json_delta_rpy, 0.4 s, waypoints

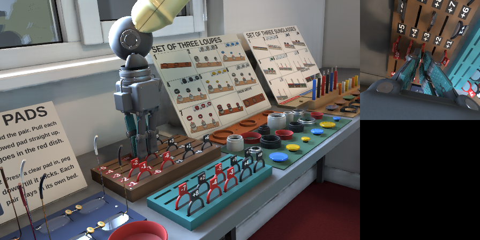R 686 28 39, 0 0 -100, -99 10 0, 9. Camera 198 463 294, 63 -72 -30, -77 -64 -8

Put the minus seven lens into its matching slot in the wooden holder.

{"arm": {"position": {"x": 0.5, "y": -0.2, "z": 2.1}, "grip": 0.12}}
